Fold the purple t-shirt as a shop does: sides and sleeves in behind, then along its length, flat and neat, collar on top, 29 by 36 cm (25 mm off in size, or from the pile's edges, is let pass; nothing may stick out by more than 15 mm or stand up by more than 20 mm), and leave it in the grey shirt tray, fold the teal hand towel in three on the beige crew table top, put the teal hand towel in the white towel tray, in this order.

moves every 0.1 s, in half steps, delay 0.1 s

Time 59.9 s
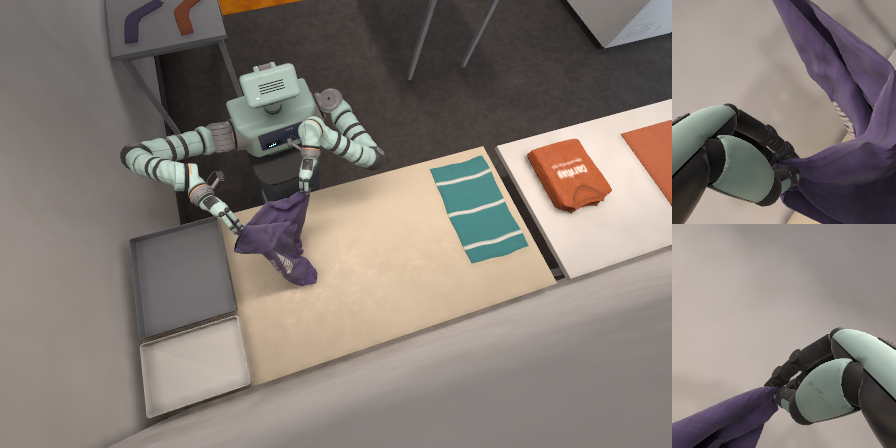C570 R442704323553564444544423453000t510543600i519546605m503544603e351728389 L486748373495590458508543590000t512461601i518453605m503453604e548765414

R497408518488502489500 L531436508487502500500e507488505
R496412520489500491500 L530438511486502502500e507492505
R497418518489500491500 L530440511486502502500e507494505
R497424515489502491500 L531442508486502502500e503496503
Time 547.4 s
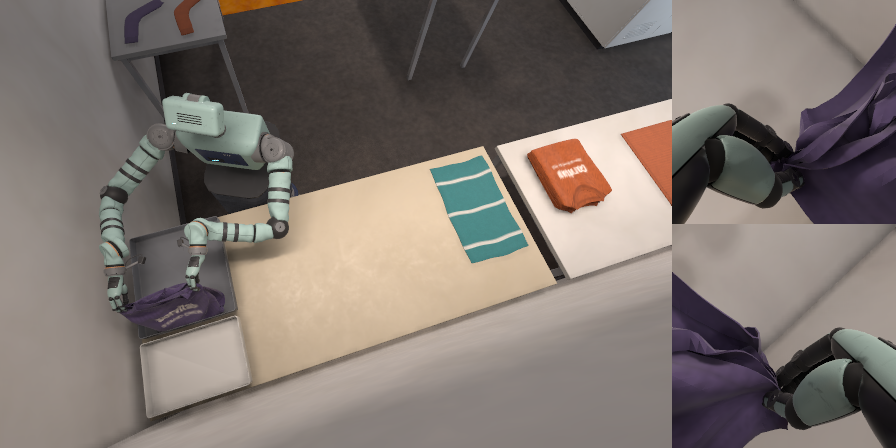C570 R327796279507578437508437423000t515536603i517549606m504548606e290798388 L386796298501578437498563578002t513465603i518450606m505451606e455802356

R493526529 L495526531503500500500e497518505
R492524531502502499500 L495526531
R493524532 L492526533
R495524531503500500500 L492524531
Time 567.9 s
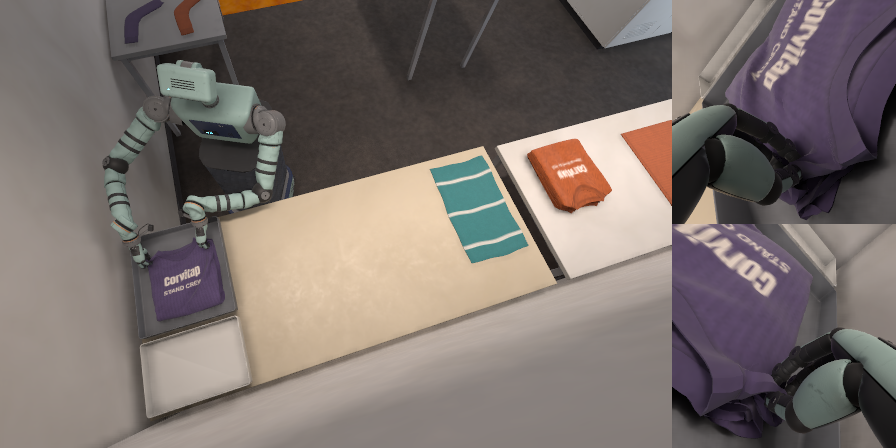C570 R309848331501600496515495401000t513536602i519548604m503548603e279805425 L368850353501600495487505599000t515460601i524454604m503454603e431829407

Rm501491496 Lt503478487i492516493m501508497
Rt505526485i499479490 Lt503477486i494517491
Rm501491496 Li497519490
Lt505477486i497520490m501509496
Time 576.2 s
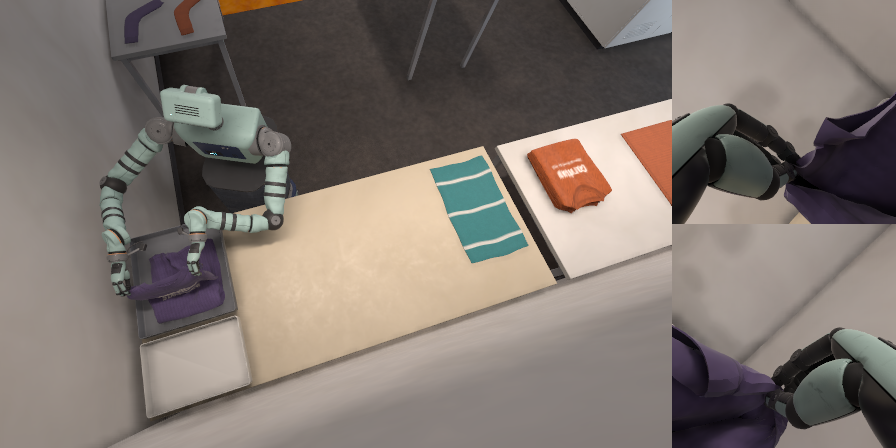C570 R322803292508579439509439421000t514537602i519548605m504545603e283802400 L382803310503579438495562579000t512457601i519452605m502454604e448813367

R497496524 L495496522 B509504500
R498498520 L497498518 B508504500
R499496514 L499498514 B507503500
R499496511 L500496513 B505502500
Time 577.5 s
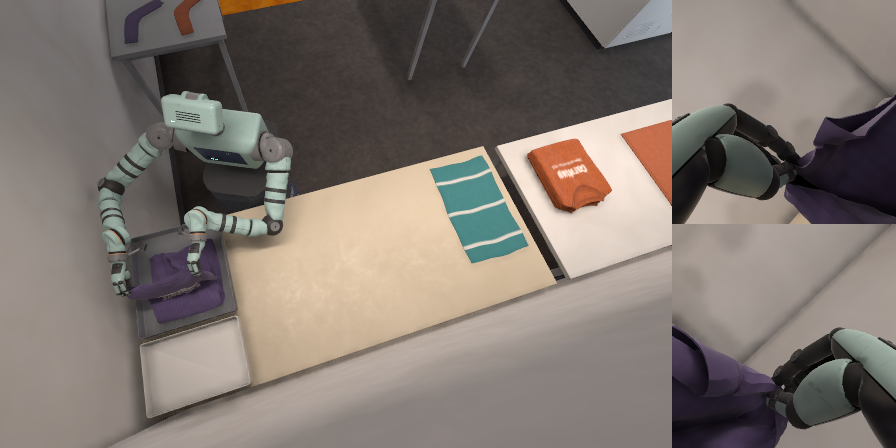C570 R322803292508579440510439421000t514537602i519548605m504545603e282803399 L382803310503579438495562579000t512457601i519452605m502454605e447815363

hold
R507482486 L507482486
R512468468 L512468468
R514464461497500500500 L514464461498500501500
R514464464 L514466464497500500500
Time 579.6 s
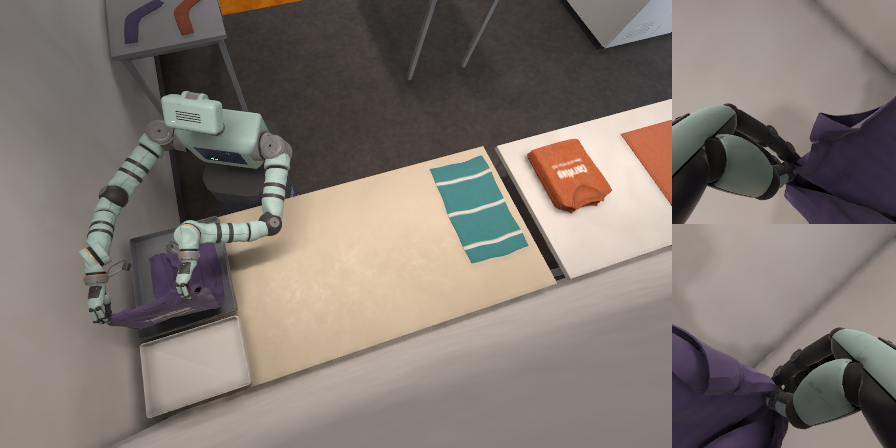C570 R330770265508577436510436424000t514537602i519548605m504545603e304779377 L390770284503577436496564576000t512457601i519452605m502454605e449787354

R503466495 L505468496
R505466496 L505468496
R504468499 L503468497
R503468503 L503470500
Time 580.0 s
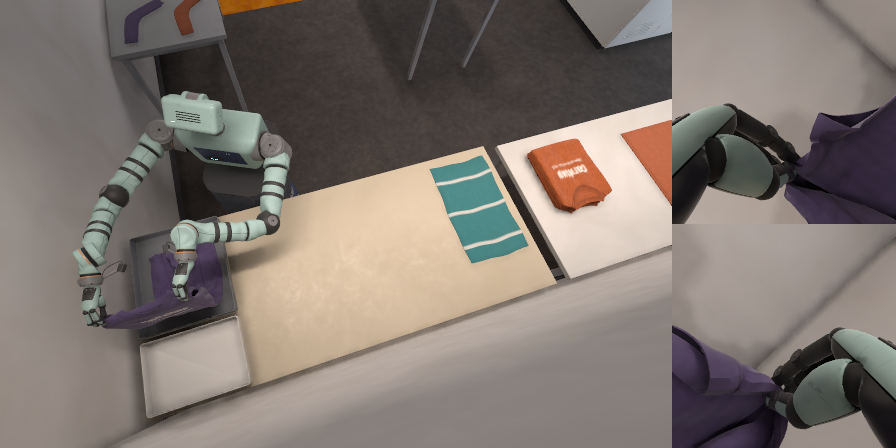C570 R330763263508577436510436424000t514537602i519548605m504545603e308773375 L391763282503577436496564576000t512457601i519452605m502454605e448782354

R501478504 L503480503
R501492504
hold
L500496503
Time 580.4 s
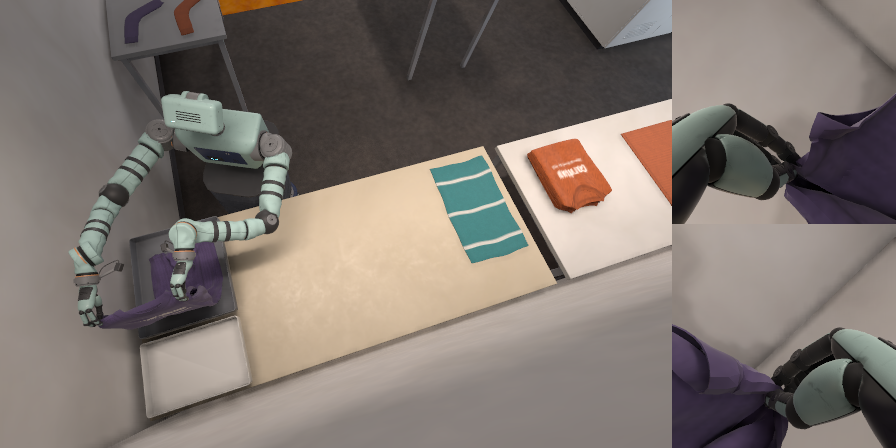C570 R330761263508577436510436424000t514537602i519548605m504545603e309772375 L391761282503576436496564576000t512457601i519452605m502454605e448781354

hold
hold
hold
hold
hold
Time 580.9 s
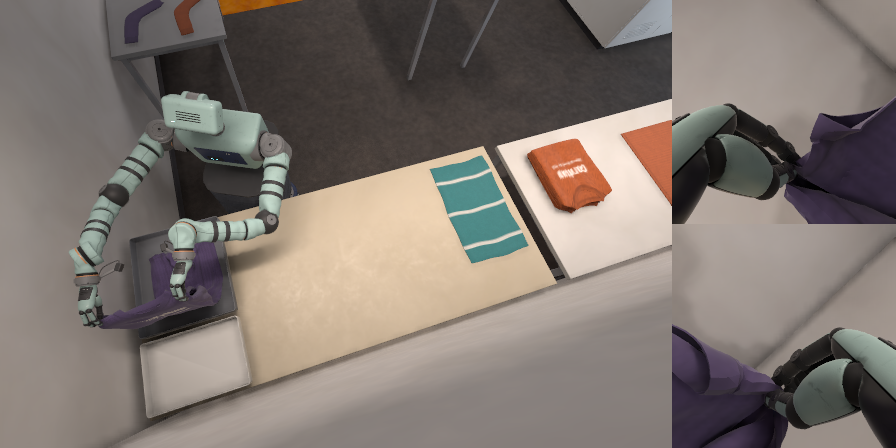C570 R330761263508577436510436424000t514537602i519548605m504545603e309772375 L390761282503576436496565576000t512457601i519452605m502454605e448781354

hold
hold
hold
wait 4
R504488502 L503488500
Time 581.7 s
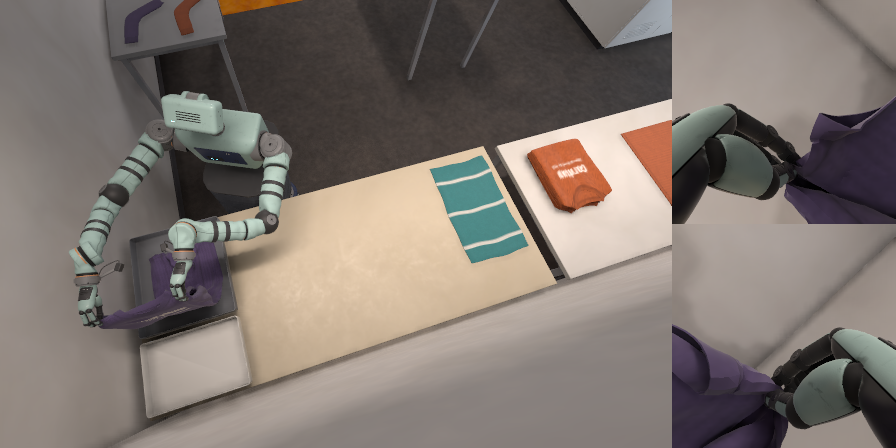C570 R330761263508577436510436424000t514537602i519548605m504545603e309772375 L390761282503576436496565576000t512457601i519452605m502454605e448781354

R504480499 L504480499
R504478499497500500500 L504478499498500501500
R504478499 L505478496
R504476499 L505478496497500500500
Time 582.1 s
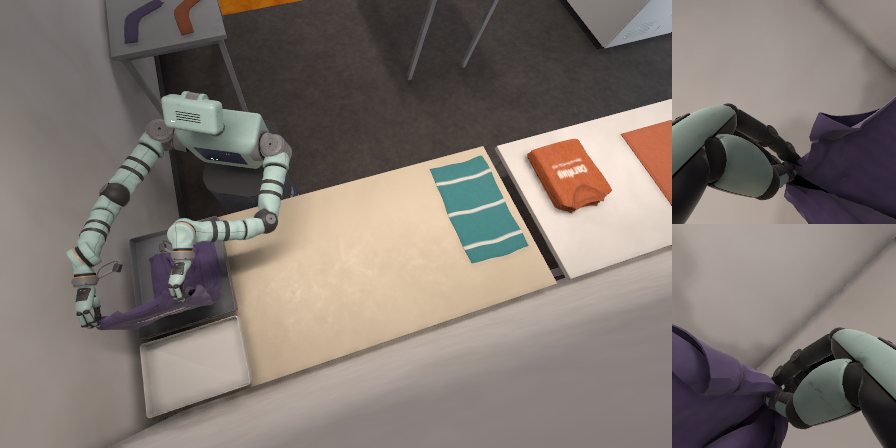C570 R330758262508576436510435425000t514537602i519548605m504545603e312769374 L391758281503576435496565576000t512457601i519452605m502454605e447778354

R504478499497500500500 L503478497
R506478498 L503478497
R503478497 L505478496
R504478499 L505478496497500500500e500480500
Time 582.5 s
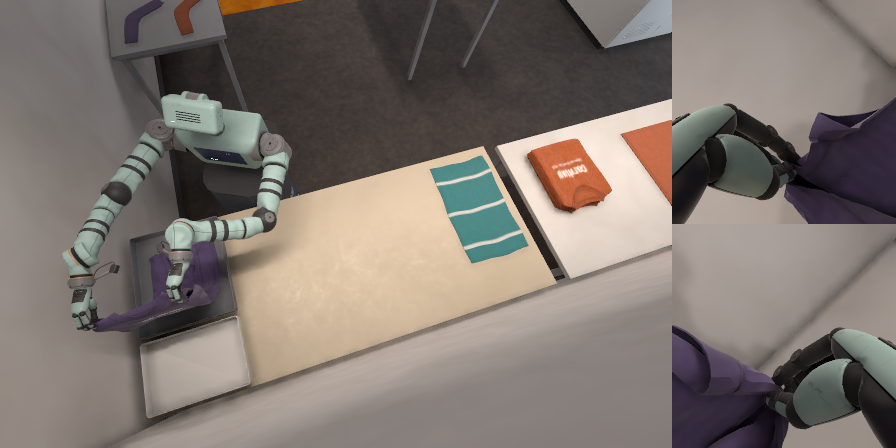C570 R331753260508575435510434425000t514537602i519548605m504545603e317764373 L391753279503576435496566575000t512457601i519452605m502454605e446775354

R504478499497500500500 L503478497
R503476500 L503478497
R504480502 L503478497498500501500
R504488505498502501500 L503486500
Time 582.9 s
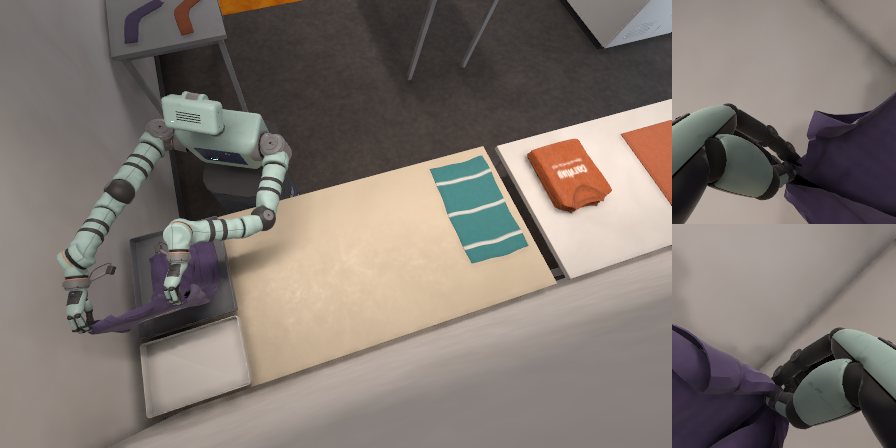C570 R332749258509575434510434426000t514537602i519548605m504545603e324758373 L392749278503575433496567574000t512457601i519452605m502454605e446771354

hold
hold
hold
hold
hold
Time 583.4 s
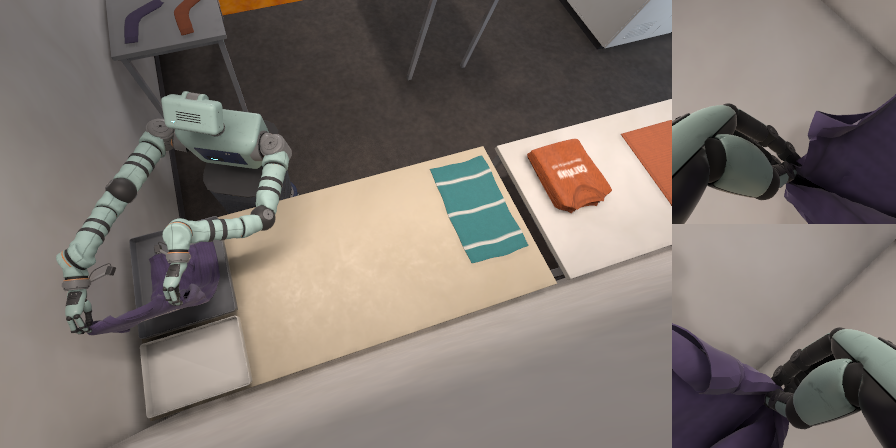C570 R332749258508575434510433426000t514537602i519548605m504545603e325757373 L392749278503575433496567574000t512457601i519452605m502454605e446771354

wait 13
R503494510 L503494503
R502486511e513486502 L502488506e500490503
R501484510e526470506 L502484506e500484506
R502492509e534468505
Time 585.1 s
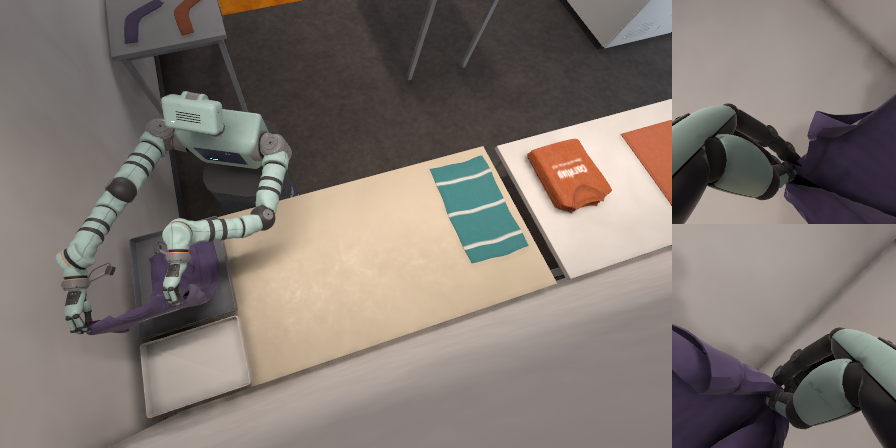C570 R331747258508575434510433426000t514537602i519548605m504545603e327754374 L392748278503575433496567574000t512457601i519452605m502454605e446769355

Re523486502 L503498503
R502502509
R501502507 L500498500
hold
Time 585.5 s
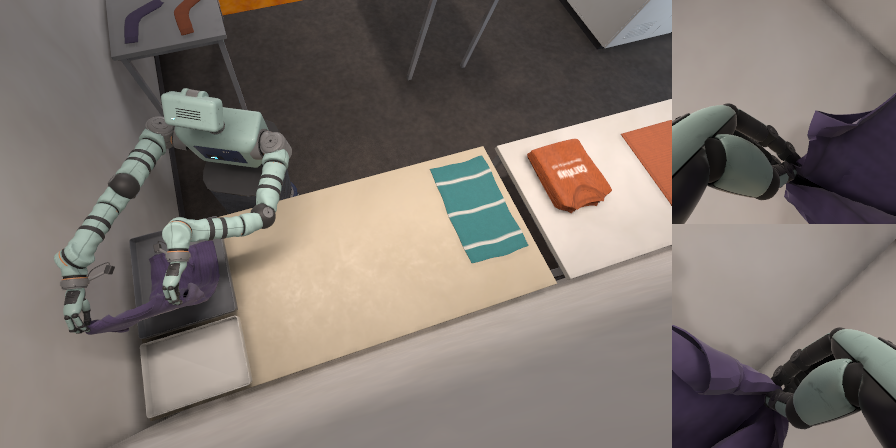C570 R332747258508575434510433426000t514537602i519548605m504545603e330752374 L392747277503575433496567574000t512457601i519452605m502454605e446769355

hold
hold
hold
hold
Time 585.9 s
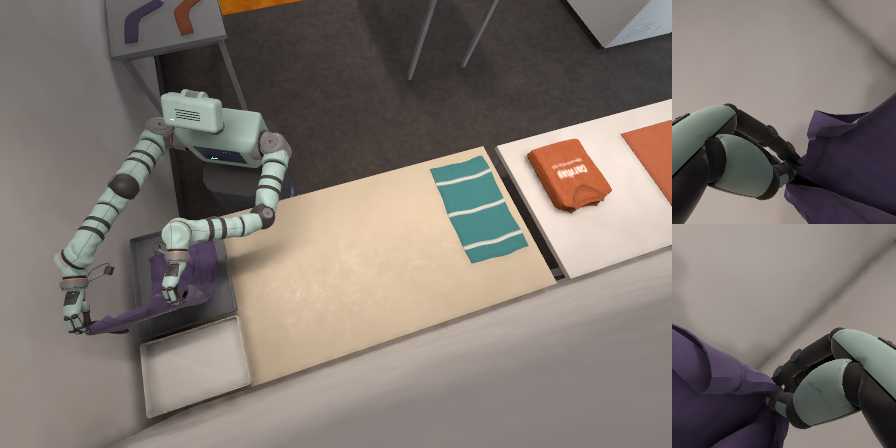C570 R332747258508575434510433426000t514537602i519548605m504545603e330752374 L392747278503574433496567574000t512457601i519452605m502454605e446769355

hold
hold
hold
hold
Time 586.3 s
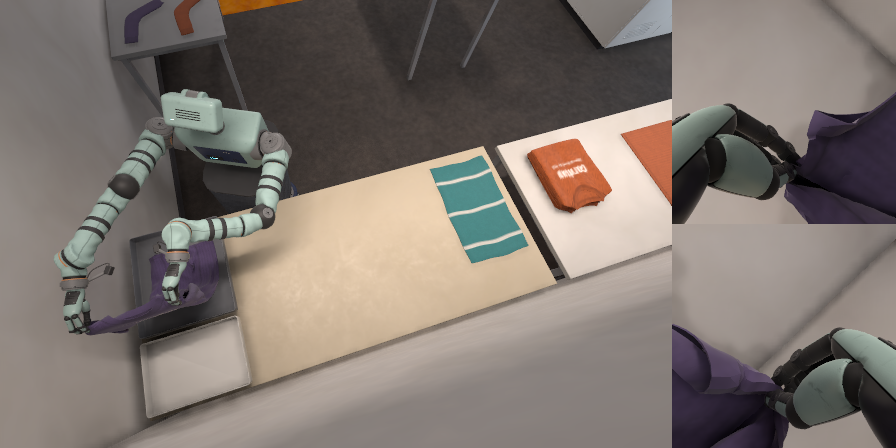C570 R332747258508575434510433426000t514537602i519548605m504545603e330752374 L392747277503575433496567574000t512457601i519452605m502454605e446769355

hold
hold
hold
hold
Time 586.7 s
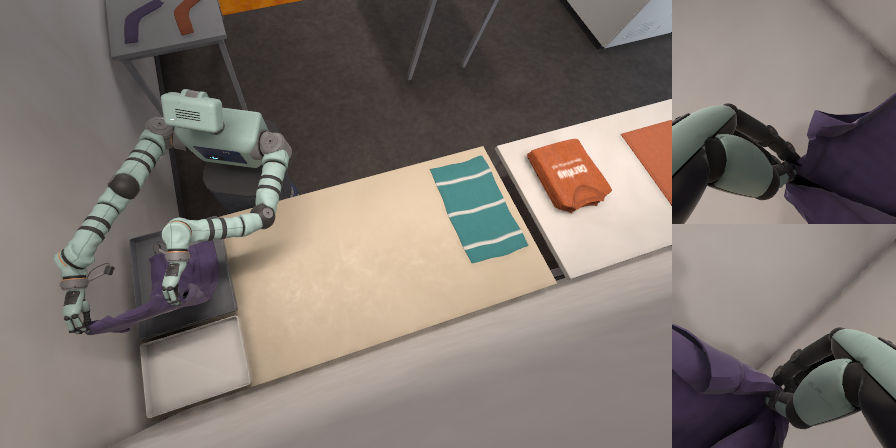C570 R332747258508575434510433426000t514537602i519548605m504545603e330752374 L392747278503575433496567574000t512457601i519452605m502454605e446769355

hold
hold
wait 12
R503494510497500500500e485516497 L501490504497500500500
R502488511494500500500e469528498 L501486504494500500500
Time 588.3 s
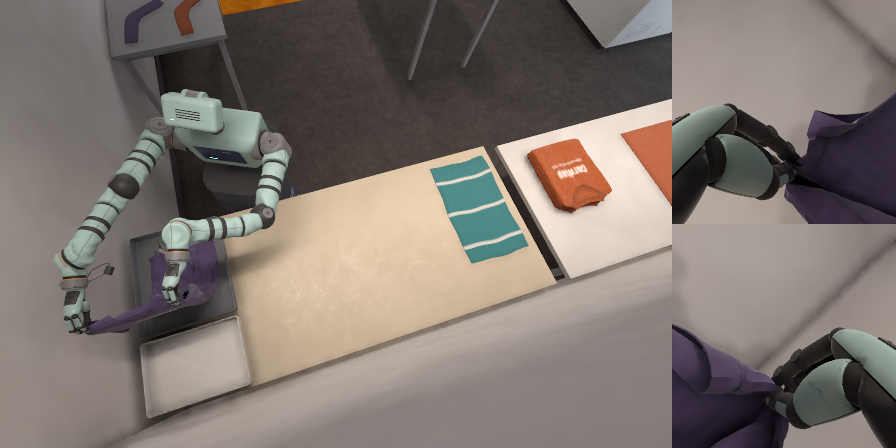C570 R332747258508574433509433426000t514537602i519548605m504545603e328753374 L392747278503574433496567574000t512457601i519452605m502454605e446769355

R499484514493500498500e472528498 L500484506493500498500
R499484514493500498500e482520497 L500484506493500498500
R502486511492500499500e487514498 L501482504493500501500
R503486510492500499500e490512498 L503484503493500501500
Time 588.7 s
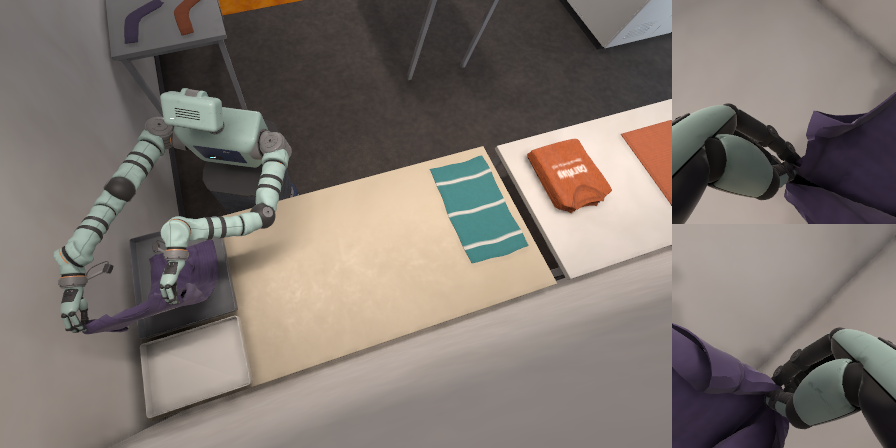C570 R331743259509570429509428431000t514537602i519548605m504545604e323758374 L392743278504570429496571570000t512457601i519452605m502454605e447768355

R502484511494500500500e494504500 L502484506494500500500
R501486510494498500500 L502484506494500500500
R501484510493498498500 L501482504493500501500
R501486510493500498500 L500484506493500501500
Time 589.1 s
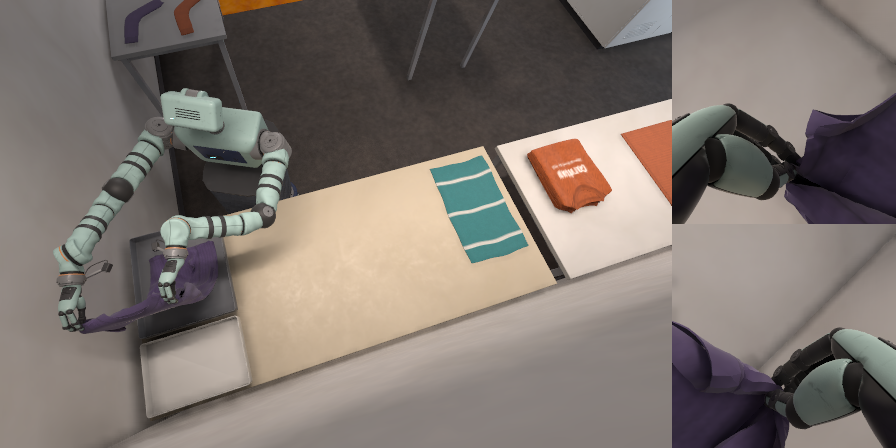C570 R331741259510567427508426433000t514537602i519548605m504545604e321759374 L392741278504567426496574567000t512457601i519452605m502454605e447767355

R501484510494500500500 L500482506493500498500
R503484510494500500500 L501484504494500500500
L503490503497500500500
R501496507497500500500
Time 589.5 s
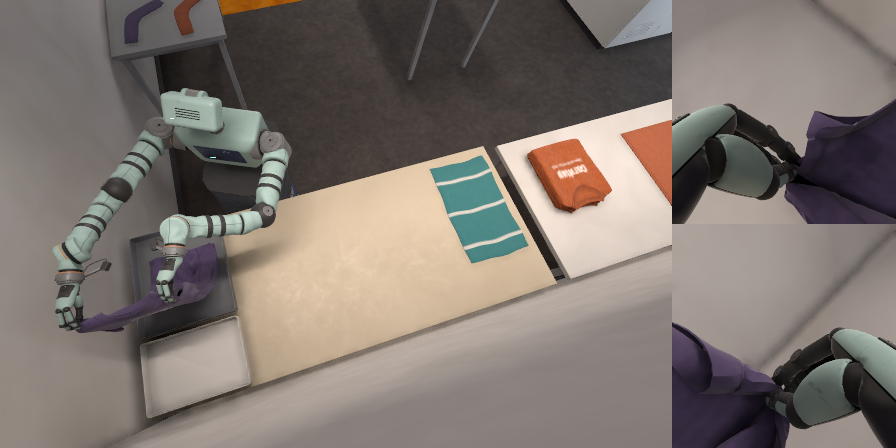C570 R331738260510564424508424436000t514537602i519548605m504545604e319759374 L392738278504564423497577564000t512457601i519452605m502454605e447766355

hold
hold
R504498507
hold
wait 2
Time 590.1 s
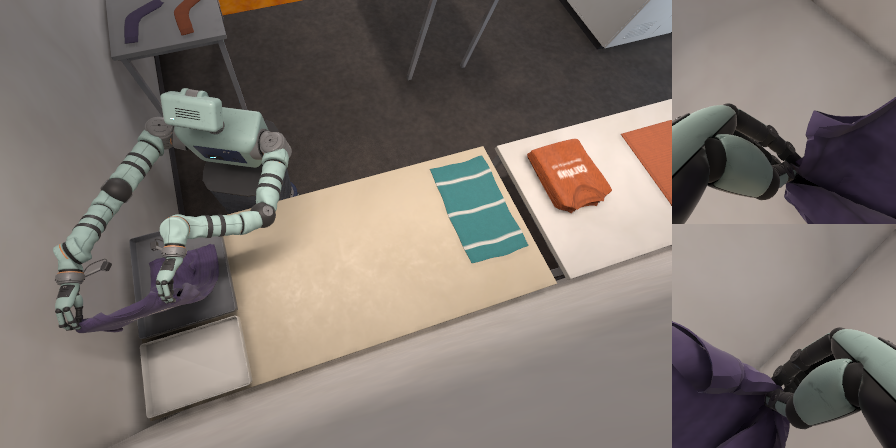C570 R331738260510564424508423437000t514537602i519548605m504545604e319760374 L392738278504564423497577564000t512457601i519452605m502454605e447766355

hold
L501496504
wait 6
R501492507 L503492503497500500500
R501488507497500500500 L503488503
R504486507 L501486504496500501500
R502488509496500501500 L501486504
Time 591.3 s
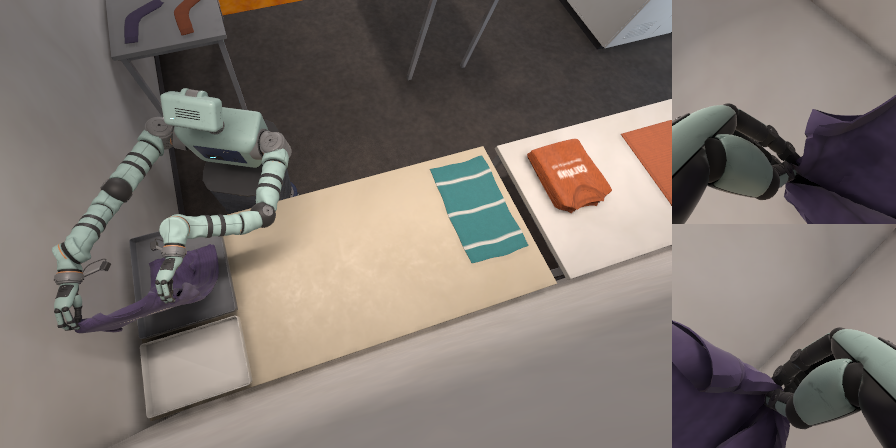C570 R331737260510563423508422437000t514537602i519548605m504545604e320758374 L392736278504563422497578563000t512457601i519452605m502454605e447766355

R502488509494500500500 L502486506497500500500
R501486507 L501486504496500498500
R504486507497500500500m500491496 L501486504494500500500
R504488507497500500500 L503488503
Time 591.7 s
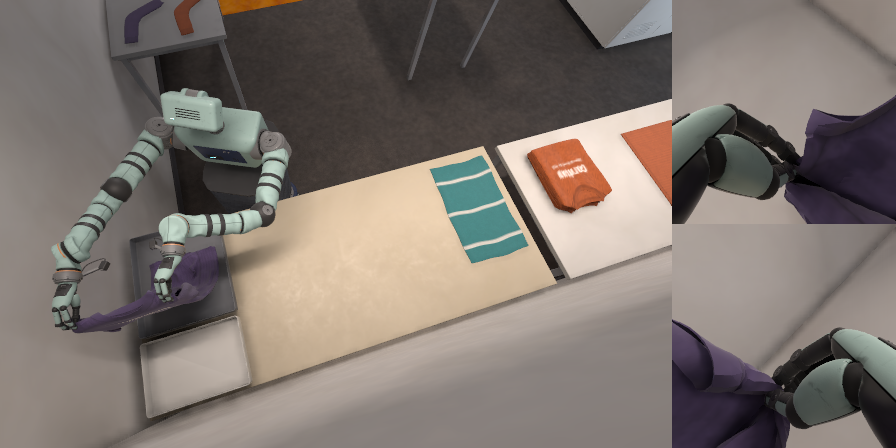C570 R331734260510561421508421440000t514537602i519548605m504545604e320758374 L391734278505560420497580560000t512457601i519452605m502454605e447765356

R502492509497500500500 L503492503
Rt504528483
R501498507 L501496504
hold
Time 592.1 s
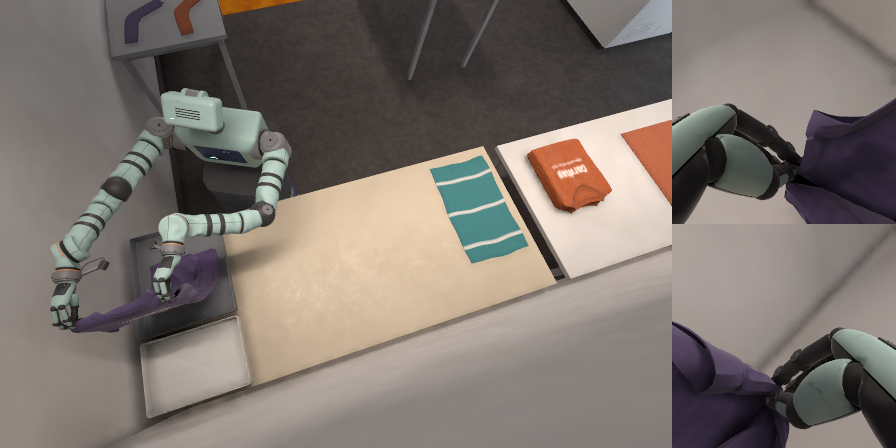C570 R331733260510560421508420440000t514537602i519548605m503544604e320758374 L392733278504560420497580560000t512457601i519452605m502454605e447765356

hold
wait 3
R502498509
hold
hold
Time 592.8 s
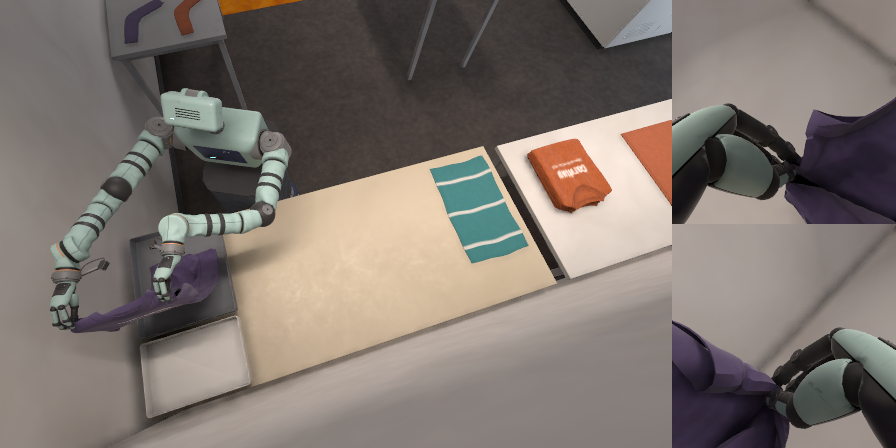C570 R331733260511560421508420440000t514538602i519548605m503544604e320758374 L392733278504560420497580560000t512457601i519452605m502454605e447765356

hold
hold
R504512507503502500500 L501512502503500500500
R504528505506502500500 L503526500506500500500
R503532503506500500500 L503532500506500500500
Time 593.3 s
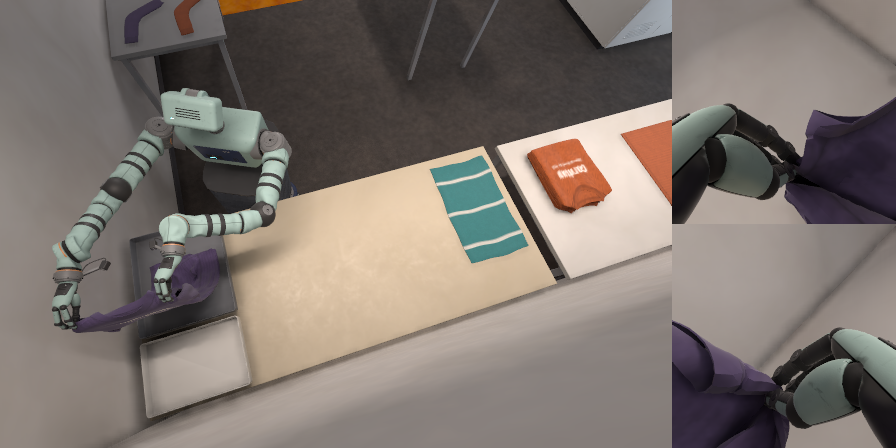C570 R331737260510562422507421439000t514538602i519548605m503544604e319760374 L392737278504562422497579562000t512457601i519452605m502454605e447766355

R504532505507498502500 L503532500506498500500
R502532506507500502500 L501530502507498502500
R502532506506500500500i497476488 L503530503508500501500
R502528506506500500500 L503530503507500499500e506510498
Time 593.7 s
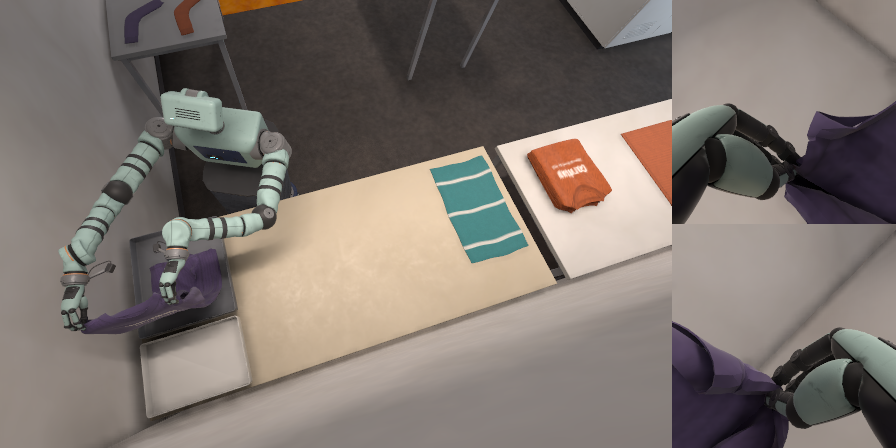C570 R331745259509566425508425435000t514537602i519548605m503544604e317764374 L392745278504566425496575566000t512457601i519452605m502454605e447771355

R502530506508500501500 L503530503507500499500
R502530506508500501500t504529483 L501528502507500502500
R502528506506500500500i497476487 L501528502507500502500
R501530504507500502500m501491495 L503530503507500499500
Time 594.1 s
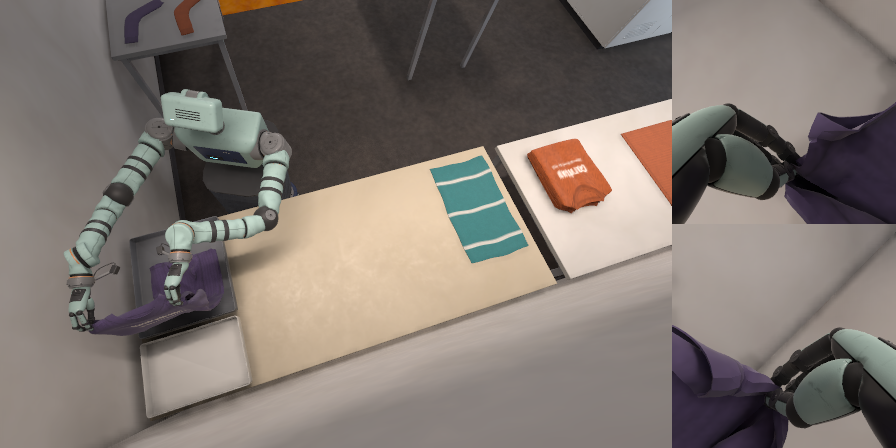C570 R331752259509570429508428431000t514538603i519548606m503544604e316768373 L392752277504570429496572570000t512457601i519452605m502454605e448774354

R502530506507500502500 L501528504507500499500
R502528506507500499500t504529482i497475487 L501528502508500501500
R501528504507500499500m503493496 L501528502507500502500
R502528506507500502500 L503528503506500500500
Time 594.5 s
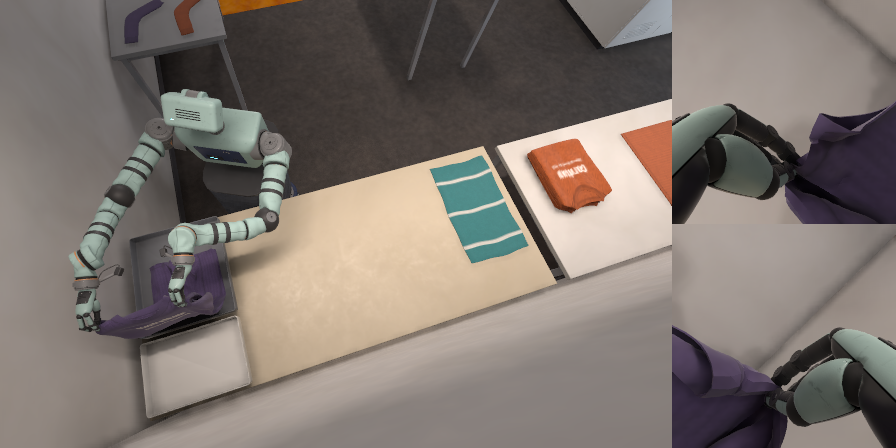C570 R331760259509574433509432427000t514538603i519548606m502543603e316771373 L392759277504574433496568574000t512457601i519452605m502454605e449778354

R504528507 L501528504504500499500
R501528507503500500500m501492496 L500528506506500500500
R499528508506500500500 L501528507m502511494
R501528510m500491495e494508500 L501526507503500500500
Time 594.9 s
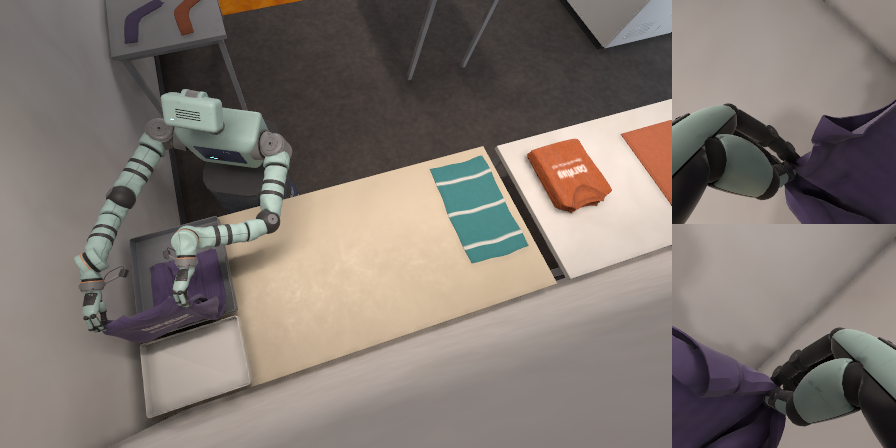C570 R331767260508576436509435424000t515538603i519548606m505544604e314775374 L392767278504576435496565576000t512457601i519452605m501454605e449782355

R501528510504498502500 L501526507506500500500
R499524511506498500500 L499526508506500500500
R501524510504500499500 L499526508506500500500
R502522511504500499500 L499522508e503508500
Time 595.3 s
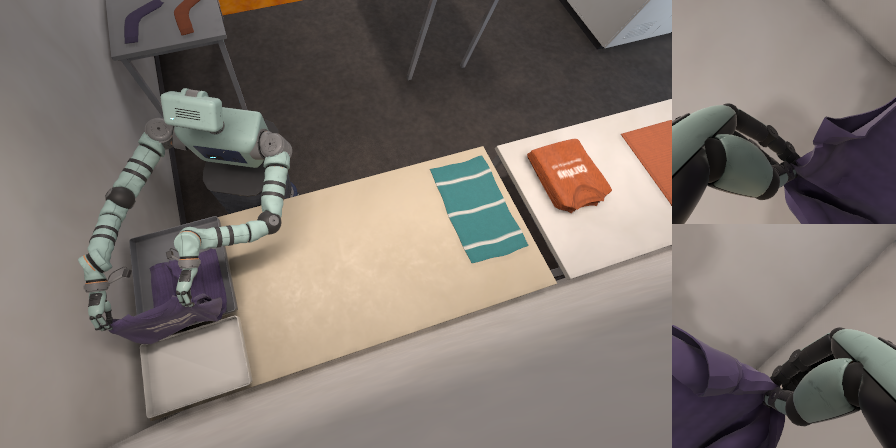C570 R331774261508578439510438422000t515538603i520548606m505544604e312778374 L391774279503579439495562579000t511457601i519452605m501455604e449786355

R499522514506500500500 L499520511504500499500
R499520517504500502500 L499518514506500500500
R498516520504500502500 L497518518504500502500
R495518522506500500500 L496518520504500499500
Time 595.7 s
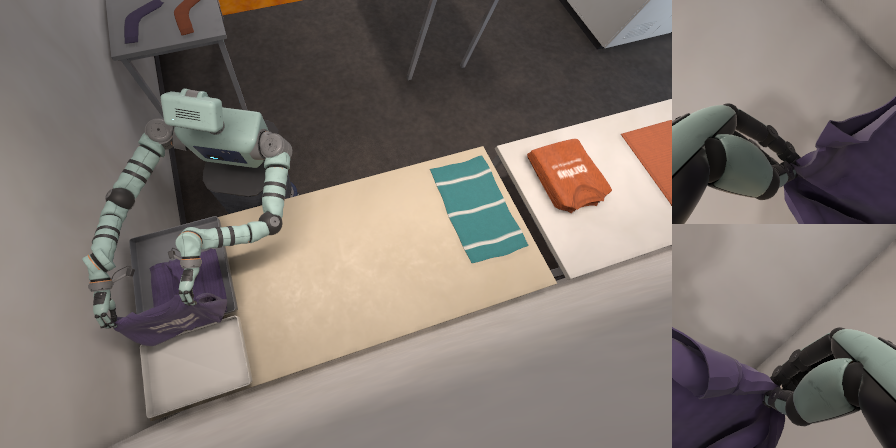C570 R330779264507581441510441420000t515538603i520548606m505544604e308782376 L390779282503581441495559581000t511457601i519452605m501455604e450789355

R497516521 L496516520504500499500
R497518521503500500500 L497518521506500500500
R495518522506500500500 L495518522506500500500
R495518522 L496518520
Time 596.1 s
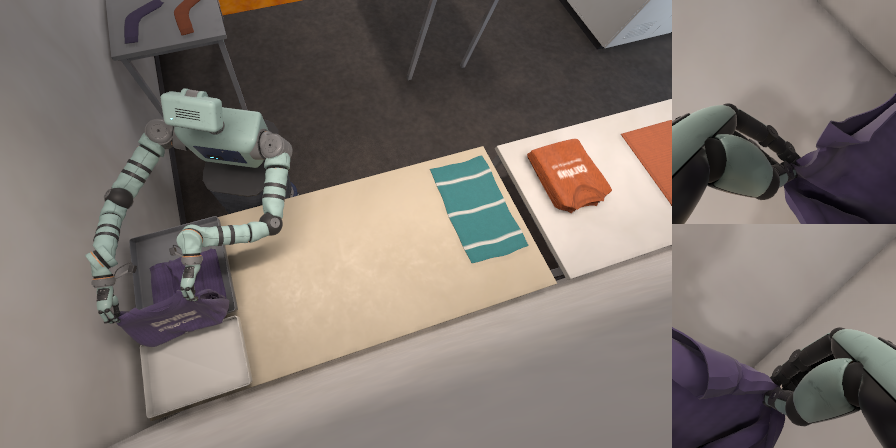C570 R329784268507582444510443418000t515538603i520548606m505544604e304786378 L389783286503583444496556583000t511457601i519452605m501455604e449792356

R495520522504498502500 L497520521503500500500
R497518521504500502500 L495520522504500502500
R497518521504500499500 L495520522504500499500
R495520522504500499500 L495520522504500499500e500510503
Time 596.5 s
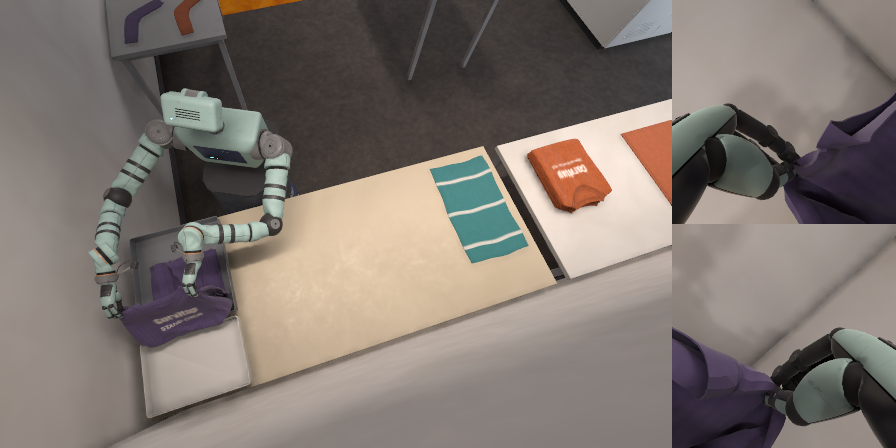C570 R327789273507584446510446416000t515538603i520548606m505544604e300790381 L388789291503584446496554584000t511457601i519452605m501455604e449797357

R494520524503500500500 L495520522i497523488
R495520525503500500500 L495520522503500500500
R497520524504500502500 L497520524506500500500
R495520525504498502500 L497518524
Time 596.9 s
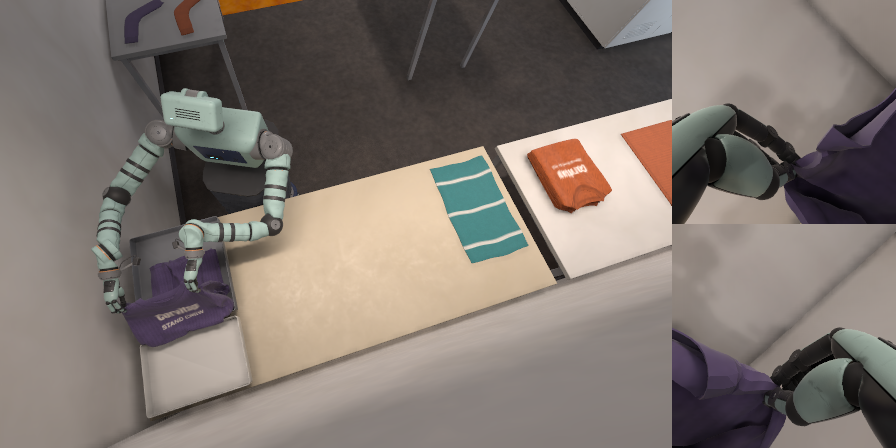C570 R326794277506585448510448415000t515538603i520548606m505544604e296794384 L387794295503586448496552585000t511457601i519452605m501455604e449801358

R495520525504498499500 L495520525503500500500
R495518525504500499500 L494520526503500500500
R494520526 L494520526504500499500
R495520528504500502500 L494520526504500499500
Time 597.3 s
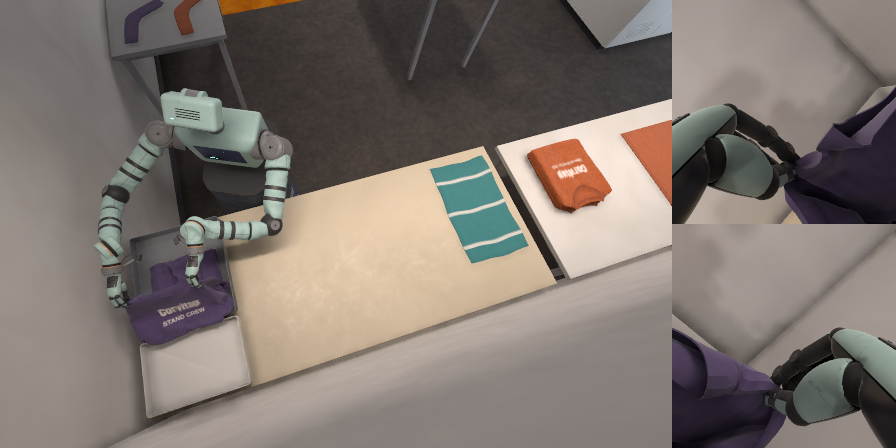C570 R324799282507586450510450414000t515538603i520548606m505544604e292798388 L385799300503587450496550587000t511457601i519452605m501455604e447806360

R495520528 L495522528
R494522526503500500500 L495520528504498502500
R495520525504500499500 L495520525
R497510518 L496510517
